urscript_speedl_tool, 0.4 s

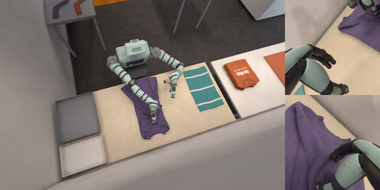R 151 1392 248, 0 100 -2, 1 -2 -100, 56, tips 12 5 104, 18 74 105, 3 74 105. L 324 1286 478, 0 100 0, -21 0 98, 48, tips 13 -9 105, 18 -69 105, 3 -70 105. Base. Camera 1430, 2 94 34, 100 -3 0

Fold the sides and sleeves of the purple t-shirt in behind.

speedl(in_tool([-0.004, -0.007, -0.102, -0.01, -0.01, -0.10]), a=5) # right
rq_move(60) # right
set_thumb([0.000, 0.003, 0.000]) # right
set_index([0.000, 0.000, 0.000]) # right
set_middle([0.000, 0.000, 0.000]) # right
speedl(in_tool([0.015, -0.015, 0.004, 0.00, 0.00, 0.04]), a=5) # left
rq_move(100) # left
set_thumb([0.000, 0.004, 0.000]) # left
set_index([0.000, -0.003, 0.000]) # left
set_middle([0.000, 0.000, 0.000]) # left
set_base([0.000, 0.000, 0.000])
